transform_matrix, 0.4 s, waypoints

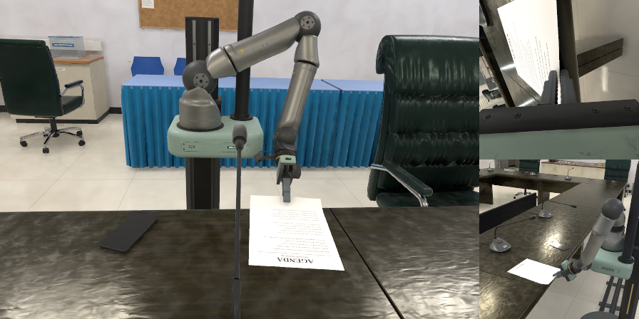R 307 269 763, 79 -6 -61, -61 5 -79, 4. Camera 1160 68 1239, -92 6 -38, 5 100 4
matrix: -0.083 -0.611 0.787 0.307 -0.997 0.053 -0.064 0.269 -0.003 -0.790 -0.613 0.763; gripper: 0.004

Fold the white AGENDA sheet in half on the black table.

matrix: -0.083 -0.618 0.782 0.304 -0.997 0.053 -0.064 0.269 -0.002 -0.784 -0.620 0.773; gripper: 0.000
